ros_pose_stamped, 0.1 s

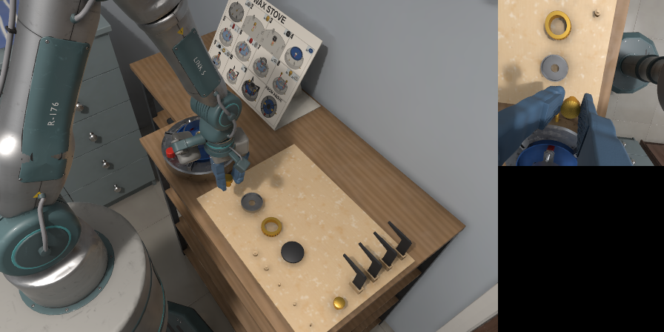R 407 -14 129, 0 -1 -100, -95 31 0, 24. Camera 70 -460 893, 43 45 -78, 72 -69 -1
pose: {position: {x: 0.4068, y: -0.0139, z: 0.1286}, orientation: {x: 0.588, y: -0.809, z: 0.004, w: 0.004}}
gripper: {position: 0.0236}

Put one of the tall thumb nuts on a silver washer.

pose: {position: {x: 0.4272, y: 0.0311, z: 0.1345}, orientation: {x: 0.588, y: -0.809, z: 0.001, w: -0.001}}
gripper: {position: 0.0181}
